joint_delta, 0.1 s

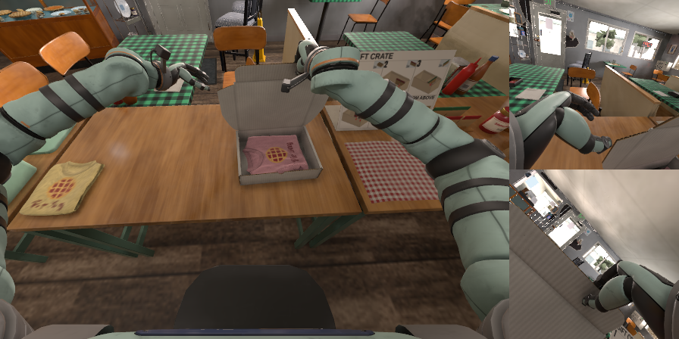R joints 72 47 -43 106 39 -85 87, 649 -119 314, 63 4 -77, 77 4 63, 0, tips 12 30 105, 18 42 106, 3 43 105. L joints 73 64 -55 92 82 -39 93, 653 148 270, 19 -80 -57, -97 -23 0, 40, tips 12 -13 104, 18 -65 105, 4 -66 105. Torso joints 229. Base. Head 0 47. Camera 146 1 542, 57 0 -82, 0 -100 0

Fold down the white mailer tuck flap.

R468503494526403537519500t502516495i498490496m501499499 L500500500499500500500501t500500500i500500500m500500500
